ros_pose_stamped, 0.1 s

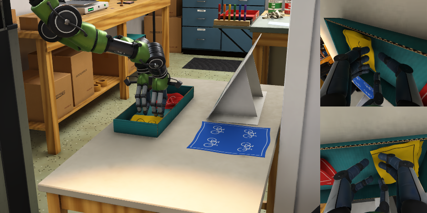R 469 217 37, 0 -5 -100, 0 -100 5, 20, tips 0 -19 145, 12 19 147, -12 18 146. L 401 220 36, 15 -56 -81, 0 82 -57, 19, tips 0 18 145, 12 -17 146, -12 -17 147. Base. Camera 1002 -1277 621, -32 89 -34, 94 33 -1
right_pose: {position: {x: 0.4695, y: 0.2174, z: 0.0371}, orientation: {x: 1.000, y: 0.002, z: 0.000, w: 0.027}}
right_gripper: {position: 0.0204}
right_thumb: {thumb_x: 0.0000, thumb_y: -0.0191, thumb_z: 0.1452}
right_index: {index_x: 0.0115, index_y: 0.0188, index_z: 0.1470}
right_middle: {middle_x: -0.0115, middle_y: 0.0181, middle_z: 0.1464}
left_pose: {position: {x: 0.4014, y: 0.2202, z: 0.0362}, orientation: {x: -0.025, y: 0.952, z: -0.298, w: 0.072}}
left_gripper: {position: 0.0186}
left_thumb: {thumb_x: 0.0000, thumb_y: 0.0184, thumb_z: 0.1453}
left_index: {index_x: 0.0115, index_y: -0.0172, index_z: 0.1462}
left_middle: {middle_x: -0.0115, middle_y: -0.0172, middle_z: 0.1466}
base: {forward: 0.0000, left: 0.0000, turn_left: 0.000}

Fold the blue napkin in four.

right_pose: {position: {x: 0.4695, y: 0.2284, z: 0.0576}, orientation: {x: 1.000, y: 0.002, z: 0.000, w: -0.001}}
right_gripper: {position: 0.0201}
right_thumb: {thumb_x: 0.0000, thumb_y: -0.0199, thumb_z: 0.1451}
right_index: {index_x: 0.0115, index_y: 0.0185, index_z: 0.1472}
right_middle: {middle_x: -0.0115, middle_y: 0.0184, middle_z: 0.1464}
left_pose: {position: {x: 0.4011, y: 0.2304, z: 0.0569}, orientation: {x: -0.020, y: 0.960, z: -0.272, w: 0.066}}
left_gripper: {position: 0.0189}
left_thumb: {thumb_x: 0.0000, thumb_y: 0.0185, thumb_z: 0.1452}
left_index: {index_x: 0.0115, index_y: -0.0174, index_z: 0.1462}
left_middle: {middle_x: -0.0115, middle_y: -0.0174, middle_z: 0.1465}
base: {forward: 0.0000, left: 0.0001, turn_left: 0.000}
